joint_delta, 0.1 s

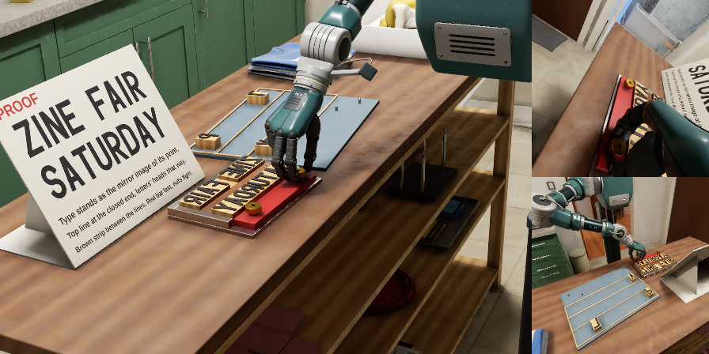R joints 81 46 -118 123 58 -29 10, 357 -7 37, 0 0 -100, 19 98 0, 29, tips 14 24 124, 24 69 125, 6 69 125, -10 41 60, -22 40 55. Torso joints 780. Base. Camera -291 1236 664, 45 -79 -41, -88 -48 -5

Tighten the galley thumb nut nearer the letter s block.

R576465424473664562323501t500500501i500500500m500501501r500500503l500500503 T498 B500500500
